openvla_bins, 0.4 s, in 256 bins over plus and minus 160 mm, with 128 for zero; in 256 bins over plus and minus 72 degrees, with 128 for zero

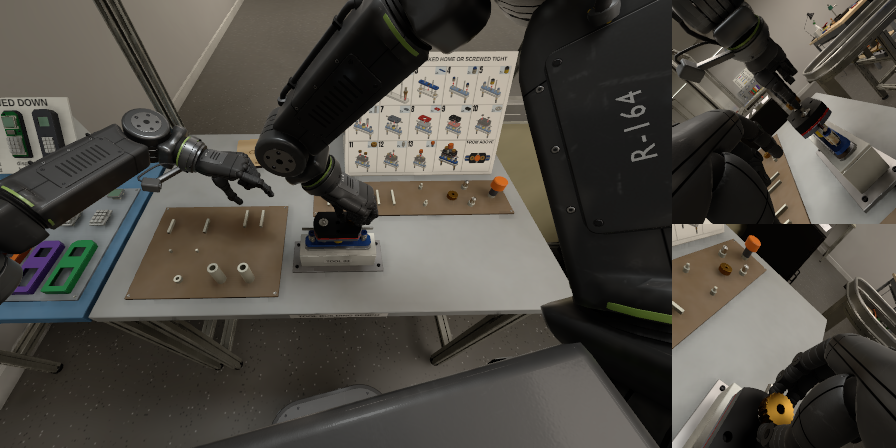R 31 -12 503, 0 59 81, 100 2 -1, 18, tips 13 23 104, 20 55 105, 5 54 105, -9 35 47, -18 35 43. L -164 -54 539, 42 58 69, -90 16 42, 46, tips 12 1 103, 13 -79 103, 5 -36 62, -8 -33 55, -18 -32 50. Base. Head -13 53. Camera 535, 0 -59 -80

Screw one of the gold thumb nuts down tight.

128 128 128 128 127 127 11 127 123 130 128 130 130 128 130 130 128 129 128 128 128 128 128 128 128 128 128 128 144 128 128 128 128 128 128 128 128 128 128 128 128 128 128 128 128 128 128 128 128
